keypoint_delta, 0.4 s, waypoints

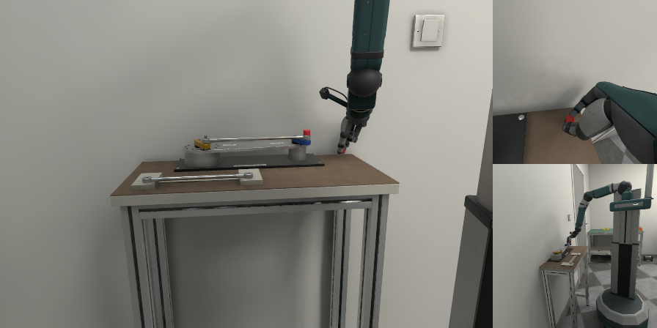R 271 205 962, -27 94 20, 59 0 81, 5, tips 15 31 124, 16 59 125, 6 44 69. Base. Camera 1083, -1 25 97, 100 2 0

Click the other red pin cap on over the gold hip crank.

R454435491501500498493500491t501510497i501491497m500500497 B500500500
